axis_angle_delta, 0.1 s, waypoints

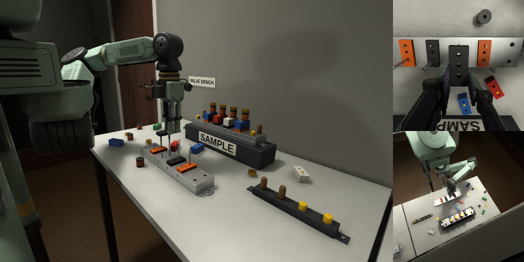R 512 -5 985, 0 0 -100, 1 100 0, 25. Base. Camera 170 -522 1175, 63 71 -32, 75 -66 1

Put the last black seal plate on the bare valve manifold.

position: 0.3 0.0 -1.2; rotation: -0.03 0.79 0.61 0.2; gripper: 1.3
base: -0.1 0.0 0.0
